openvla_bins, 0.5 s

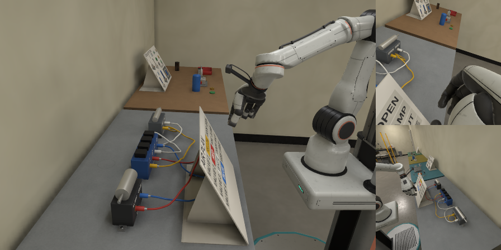R 160 -3 1104, -35 87 33, 15 -30 94, 14, tips 24 42 155, 24 92 156, 9 62 105, -14 57 94, -30 55 85. Base. Camera 1509, 3 -91 -41

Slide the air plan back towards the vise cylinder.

145 212 87 141 130 134 27 128 128 128 128 128 128 128 128 128 128 128 128 128 128 128 128 128 128
